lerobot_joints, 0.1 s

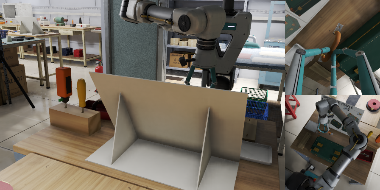R joints 109 17 -101 81 -72 91 41, 525 30 901, -14 -5 -99, -92 -36 15, 8, tips 0 -15 198, 5 7 197, -4 7 197. Torso joints 256. Camera 1371 243 1222, -84 -43 -32, -46 89 1
{"j1.pos": 108.5, "j2.pos": 16.9, "j3.pos": -101.0, "j4.pos": 81.0, "j5.pos": -72.5, "j6.pos": 90.8, "j7.pos": 41.0, "grip.pos": 5, "thumb_x.pos": 0.0, "thumb_y.pos": -14.9, "thumb_z.pos": 198.0, "index_x.pos": 4.7, "index_y.pos": 6.9, "index_z.pos": 196.9, "middle_x.pos": -4.2, "middle_y.pos": 7.1, "middle_z.pos": 196.7, "t1.pos": 256.2}

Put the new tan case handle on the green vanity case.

{"j1.pos": 111.0, "j2.pos": 16.7, "j3.pos": -99.9, "j4.pos": 79.8, "j5.pos": -70.4, "j6.pos": 93.6, "j7.pos": 40.3, "grip.pos": 0, "thumb_x.pos": 0.0, "thumb_y.pos": 0.6, "thumb_z.pos": 193.1, "index_x.pos": -5.4, "index_y.pos": -4.8, "index_z.pos": 191.4, "middle_x.pos": 6.6, "middle_y.pos": -4.7, "middle_z.pos": 190.8, "t1.pos": 256.4}
